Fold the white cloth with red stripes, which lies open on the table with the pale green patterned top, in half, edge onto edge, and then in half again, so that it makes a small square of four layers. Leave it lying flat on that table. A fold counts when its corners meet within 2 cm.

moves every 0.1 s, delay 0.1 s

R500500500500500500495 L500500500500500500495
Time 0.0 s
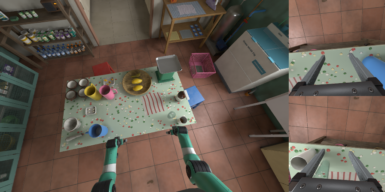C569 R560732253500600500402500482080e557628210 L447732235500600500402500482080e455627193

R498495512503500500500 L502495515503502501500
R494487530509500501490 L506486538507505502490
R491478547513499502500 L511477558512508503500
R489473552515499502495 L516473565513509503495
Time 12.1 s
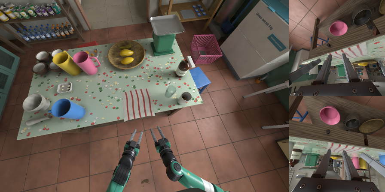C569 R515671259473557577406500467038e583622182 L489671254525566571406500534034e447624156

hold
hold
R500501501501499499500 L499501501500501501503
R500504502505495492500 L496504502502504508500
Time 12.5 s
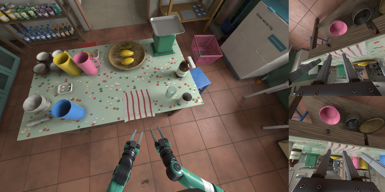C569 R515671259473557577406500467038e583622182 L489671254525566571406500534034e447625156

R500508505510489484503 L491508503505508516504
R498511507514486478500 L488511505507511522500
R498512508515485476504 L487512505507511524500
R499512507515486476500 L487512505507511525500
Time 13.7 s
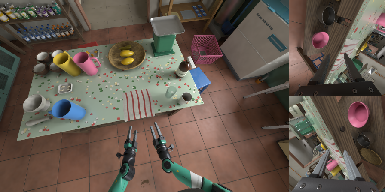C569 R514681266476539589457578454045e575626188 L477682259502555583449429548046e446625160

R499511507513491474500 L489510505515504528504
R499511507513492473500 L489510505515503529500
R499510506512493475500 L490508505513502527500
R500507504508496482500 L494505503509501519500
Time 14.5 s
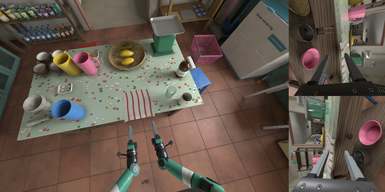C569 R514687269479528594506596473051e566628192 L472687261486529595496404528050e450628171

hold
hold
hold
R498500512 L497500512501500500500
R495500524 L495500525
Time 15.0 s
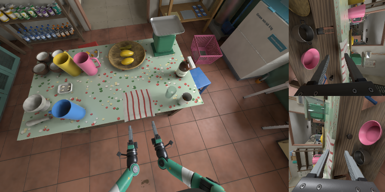C569 R514687269479528594506596473051e566628192 L472687261486529595496404529050e450628171

R493500533 L494500533501499500500
R493500533 L494500533501499500500
R494500528 L495500528
R495499523500500500474 L496499524500500500475
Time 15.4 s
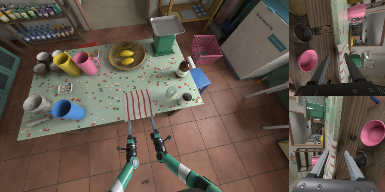C569 R512687279479528594506596473051e560629194 L470687271486528595496404527050e455629175

R497496514 L498496514
R498492505 L500492505
R500493499 L501493498
hold
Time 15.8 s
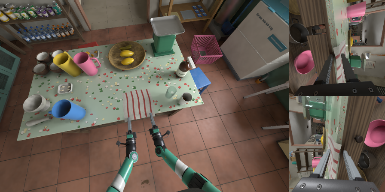C568 R511686285479528594506596473036e557629195 L469686277486528595496404527025e458629177

hold
R500499500501500500475 L500499501500500500475
hold
R500500500
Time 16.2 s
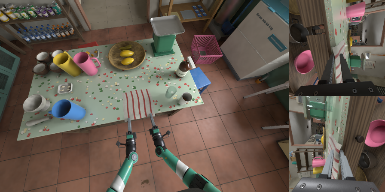C569 R510685284479528594506596473011e558629195 L470685277486528595496404527011e457629176

hold
hold
hold
hold
hold
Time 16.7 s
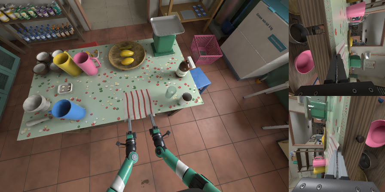C569 R510685284479527594506596474002e558629195 L470685277486528595496404528002e457629176

L499501500
hold
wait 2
R501488497 L500487497501500500500
R502474493 L501473494
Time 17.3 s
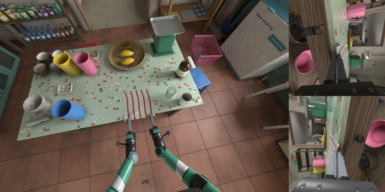C569 R510685284479527594506596474002e558629195 L469685277486528595496404528002e457629177

R502459489500500501500 L502459489501500500500
R503452486501500501500 L503451487
R503447485502500501500 L503446485502501501500
R504444483503499500500 L503444484
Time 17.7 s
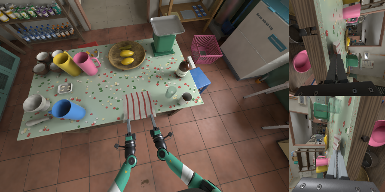C569 R511673281479528594506596473002e566628189 L470673274486527595496404527002e452628168

R504443482503498500500 L503444482503502501500
R504443482503498500500 L503443482503503500500
R504443483503497501500 L503443482503504500500
R503444483503496501500 L503444483503504500500
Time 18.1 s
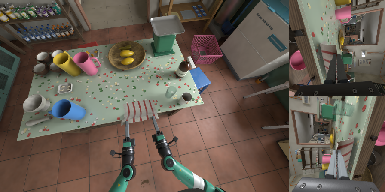C569 R512651274476525594506597476002e578624183 L471651267489525596497403525002e442624158

R503450484502496501500 L503450484503504501500
R503462487502497500500 L502462487502503501500
R501494497500499500500 L500493497
R499525507499502499500 L498525507499498500500
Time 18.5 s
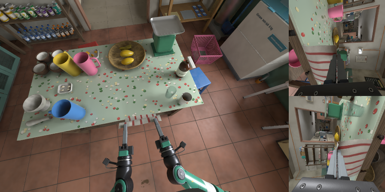C569 R513636269472524593506597477002e584622182 L472636262493523597498403523002e438622155

R498547515497504499500 L497547515497496500500
R497551518496505499500 L496552518495495499500
R496546525495504499500 L495546525495496499500
R494539532495503499500 L493539532494497499500
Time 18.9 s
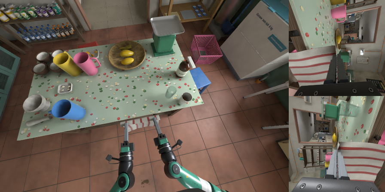C569 R513647273475526593506597475002e579624183 L471647265490525596498403525002e442624158

R492531540495502499500 L492531540494498499500
R491526544495502498500 L491526544494498499500
R491523546495502498500 L491523545495498499500
R491521546495501499500 L491521546495499499500
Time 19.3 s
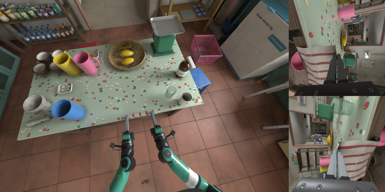C569 R510660286479531593507595470002e566627187 L469660278487532594496405531002e452628166

R491520546495500499500 L491520546495500499500
R491517546495500499500 L491517546495500499500
R491514546496500499500 L491514546496500500500
R491511545496500499500 L491511545496500500500
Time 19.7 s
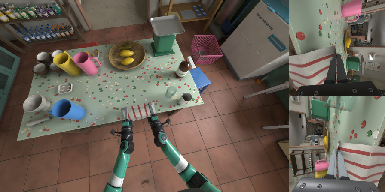C569 R507667304480537591508593464002e552628202 L466668297486537592494407537002e460628185

R491509544496500499500 L491509544
R492508543 L492508542497500499500
R492508541497500499500 L492508541497500499500
R492508539497500499500 L493508540497500499500
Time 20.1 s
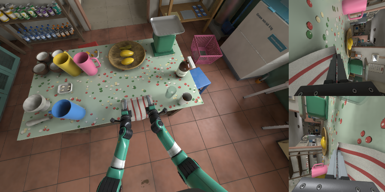C569 R504671320480541589509591460002e544625217 L463671313487540591494408540002e462625202

R492507538 L492508539497500500500
R493507535498500500500 L493507535497500500500
R495505524498500500500 L495505524
hold
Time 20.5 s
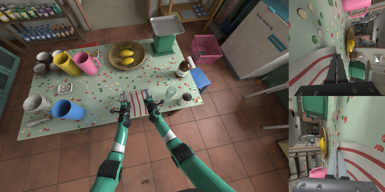C569 R502673332481542588509591459002e539620229 L460673325487543589494410542002e462619215

hold
hold
hold
hold
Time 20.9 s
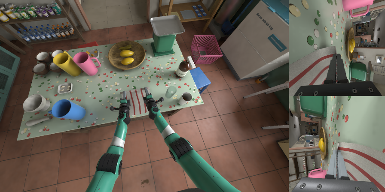C569 R501674335481544588509590457002e537617233 L460674328487544589494410543002e462616220

hold
R503500490501499500500 L503500489501500500500
R505499481503499501500 L506499479503499501500
R508499471504499501500 L508499469504499501500
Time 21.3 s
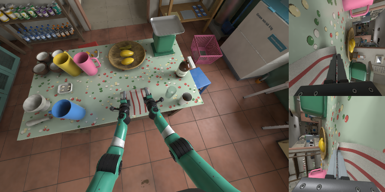C568 R501673335481543588509590458002e538618232 L460673327487543589494410543002e463617219

R508498467505499501500 L509498465505498501500
R508498468505498501500 L508498466505498501500
R508500467505498501500 L509500465505498501500
R509504466505498501500 L509503464505499501500
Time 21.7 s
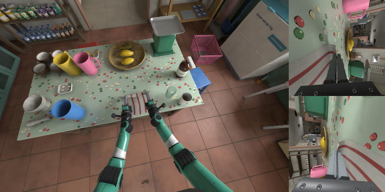C569 R504673324479539590509592462002e544624219 L463673316485539591494408538002e463624205

R509506467505499501500 L508506465505499500500
R508508469504499501500 L508508467505499501500
R508509471504499501500 L508509470505498501500
R508509474504499502500 L508509471504498501500
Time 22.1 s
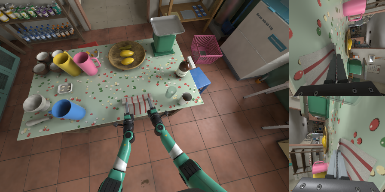C569 R507675311476533591509594468002e550628206 L466675302483533593494405532002e462628191

R506508476504499502500 L507509474504499500500
R503505484503499501500 L504506482
R501503492
hold
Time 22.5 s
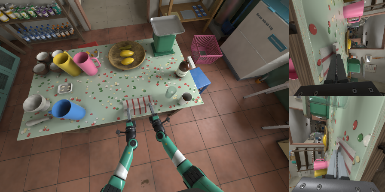C569 R509678303475529592507596472002e552628202 L468678294481529594494404528002e461628187

hold
hold
R502503493 L501503494501500501500
R503506487501501500500 L502506489
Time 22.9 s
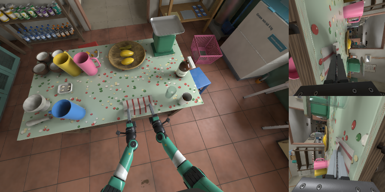C569 R509678303475528592508596473002e553628202 L468678293482529594494404528002e461628187

R504508483 L503508485501501500500
R503507484501501501514 L503508486500502500514
R502502491 L502503492
R501499496 L501499497
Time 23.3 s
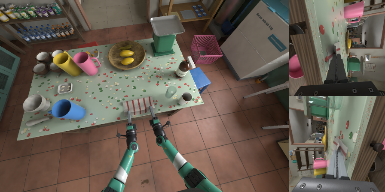C569 R510680298476528593507596473002e554629200 L469680289482528594495404527006e461628185

R500496500 L500498499
R500497500 L500497500
hold
R500498502 L500498501
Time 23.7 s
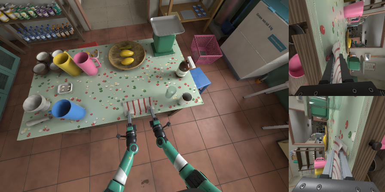C569 R510680297475527593507596474016e555629199 L469680289483528595495404527016e460629183

R500499501
hold
hold
R502499492498501502500 L501499491
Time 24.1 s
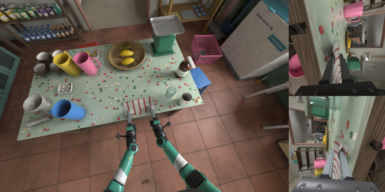C569 R510679298476527593507596474016e555629198 L469679289483528595495404527016e460629183

R505498483497503505500 L503498482499500500500
R507497473495504508500 L505497472
R507496470495505510504 L507498468498501499503
R499491478495506513500 L506499468
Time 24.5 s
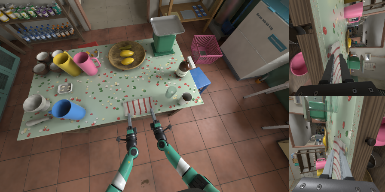C569 R512678290477530593497595469016e560629192 L470678281483529594495404529018e457629176

R491487488494507515509 L504502469499501500505
R483485497493509518500 L503504471499502500500
R481484501493510521506 L502505473499502500505
R481484502492511523500 L503506473499502500500
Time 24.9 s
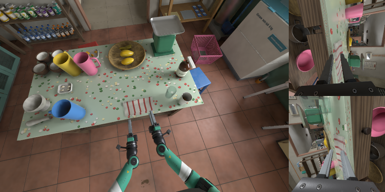C569 R509674287480532592478591464031e562628191 L472679271485530594495405530028e453628171

R481484502492512525506 L503506473499502500504
R481485502492513526500 L503506474
R480487503492514527506 L502506476499502500505
R480492507492515528500 L500506482500502500500
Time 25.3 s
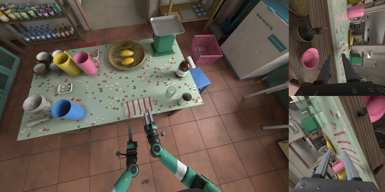C569 R502669288483535592446575462043e559629195 L472681262487531594496405531037e447627167

R480497512492515528506 L500505489500502500504
R480502515492516528500 L499505493500502500500
R479504516492516529505 L499504495500502500505
R479506516493516529500 L498505496
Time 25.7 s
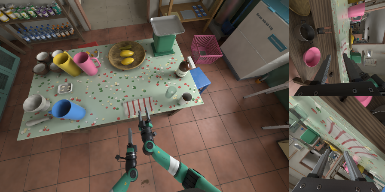C569 R495668292488539591418548469054e551629200 L472683257489531594497405531046e444627166

R479506516493516529506 L498505497501501500504
R480506516493517528500 L498504497501501500500
R481505515494516526500 L499504497501502500500
R486503510496511518500 L499502497
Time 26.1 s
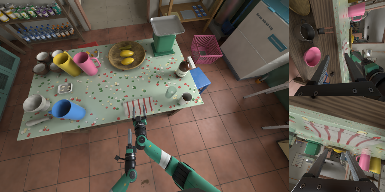C569 R487670298492542590402513485060e541626207 L472685256490531595497405530050e444626166

R493501505498505509500
hold
R501501500
hold
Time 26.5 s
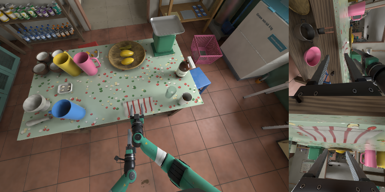C569 R485670300494544590400501492060e536625211 L472685255492530595498405530050e443626166

R500502500499500500500
R500511502494501500500
R500521505487501500500
R500528508483502499500
R500528508482501499500
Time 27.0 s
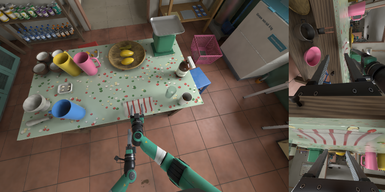C569 R485674300494549587400501493060e534624212 L472685255492530595498405530050e443626166

R500524504488501500500
R500518501
R500512499498500500500
R499506500
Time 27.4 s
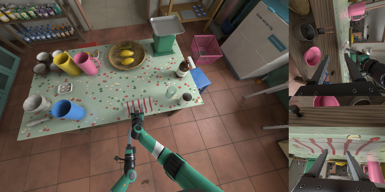C569 R485683302496562578400500494060e531621217 L472685255492530595498405530050e443626166

R499505500496496499500
R497505501493491499500
R495505502492486499500
R494505502493482499500
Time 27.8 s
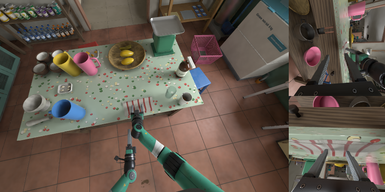C569 R484683303493565576400500490060e531621218 L472685255492530595498405530050e443626166

R493505501493480498500
R492504501494479498500
R492504501494479498500
R492504501496479498500
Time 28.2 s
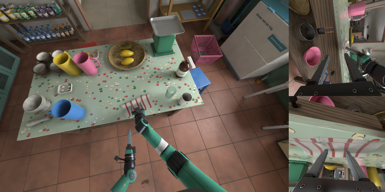C569 R482683304478570568405500469060e535622219 L472685255492530595498405530050e443626166

R492504501496479498500
R492504501497479498500
R492504501497479498500
R492504501497479498500
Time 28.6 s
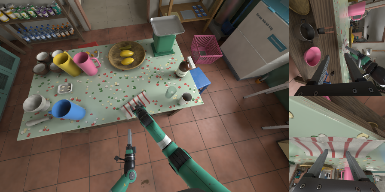C569 R479683305464573557416500446060e537622222 L472685255492530595498405530050e443626166

R492504501498479498500
R492504500499479499500
R492504500499479499500
R492504500499479499500
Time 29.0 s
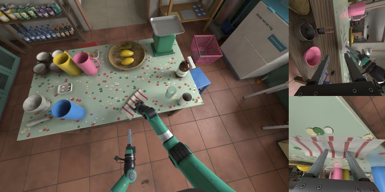C569 R476683306452575545432500427060e537619228 L472685255492530595498405530050e443626166

R492504500499479499500
R492504500500479500500
R493503499500482501500
R495502499500486501500
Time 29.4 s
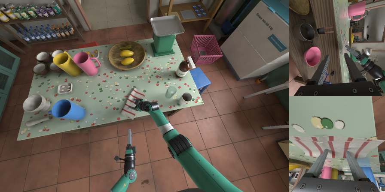C569 R474683307442575532452500412060e535613238 L472685255492530595498405530050e443626166

R496496498500494501500
R498490497500502501500
R498484493501508501500
R499482489501511501500
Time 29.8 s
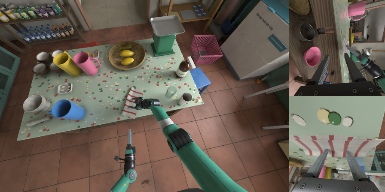C569 R472682307438574526461500408060e535610241 L472685255492530595498405530050e443626166

R499484486501513501500
R498488485500514501500
R498491485500515501500
R498493486501515501500
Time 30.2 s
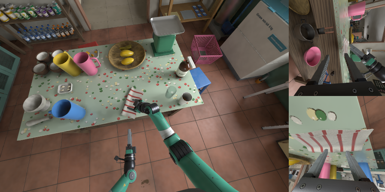C569 R472676303442573536447500415060e538619229 L472685255492530595498405530050e443626166

R498493486501516501500
R498494485501516501500
R498493485501516502500
R498494486501515502500
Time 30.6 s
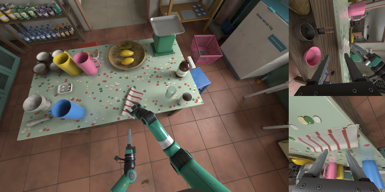C569 R471674298450572547432500427060e538623220 L472685255492530595498405530050e443626166

R499495491501511501500
hold
hold
hold
